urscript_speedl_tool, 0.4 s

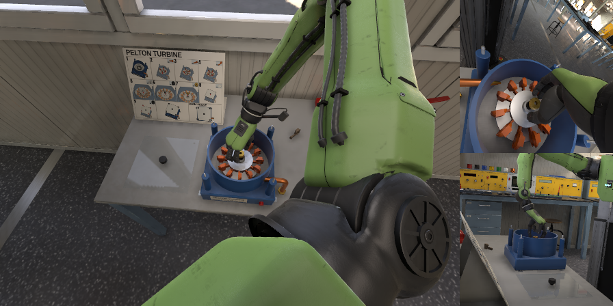R 38 570 365, 4 99 9, -68 10 -73, 40, tips 14 19 124, 24 74 126, 7 74 126, -10 40 66. Base. Head -37 57. Camera 706, 0 84 54, 100 0 0

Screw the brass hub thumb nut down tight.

speedl(in_tool([0.000, 0.000, 0.000, 0.00, 0.00, 0.00]), a=5)
rq_move(186)
set_thumb([0.001, 0.018, 0.000])
set_index([0.000, -0.021, 0.000])
set_middle([0.000, -0.024, 0.000])
set_ring([0.000, 0.000, 0.000])
set_base([0.000, 0.000, 0.000])
set_head([0.00, 0.00])
